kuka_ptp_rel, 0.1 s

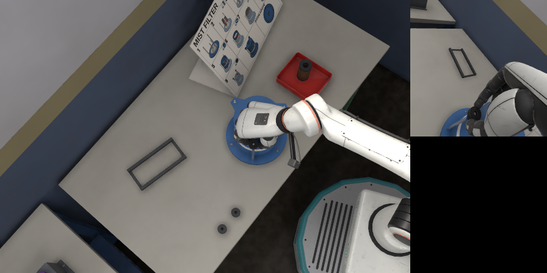R joints 17 -11 109 1 55 -40, 562 -85 1052, 0 0 -100, 100 3 0, 12, tips 22 43 177, 22 91 178, 9 61 105, -14 57 94, -31 55 85. Torso joints 390. Camera 474 298 2308, 18 -27 -95, -95 -29 -9

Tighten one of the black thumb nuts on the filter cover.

GRIP(0.0)
SET_thumb({thumb_x 0.5, thumb_y 6.9, thumb_z -1.2})
SET_index({index_x 0.4, index_y -1.5, index_z -1.6})
SET_middle({middle_x 0.1, middle_y -0.6, middle_z -1.1})
SET_ring({ring_x 0.0, ring_y 0.9, ring_z -2.1})
SET_little({little_x 0.4, little_y 0.5, little_z -1.5})
